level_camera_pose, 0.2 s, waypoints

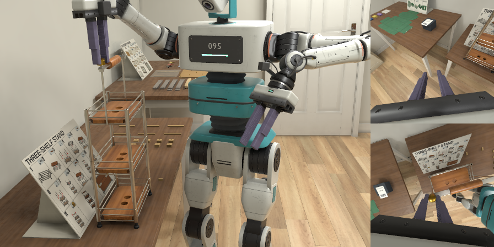R -248 180 1175, 1 100 0, 52 0 86, 24. L 162 408 1066, -52 77 -38, -60 0 80, 32. Base. Camera 729, -1 31 95, 100 4 0
R438545544501600500552500586024 L541602517448577462440500580032 B500500500

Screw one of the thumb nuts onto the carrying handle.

R438546544501600500552500585000
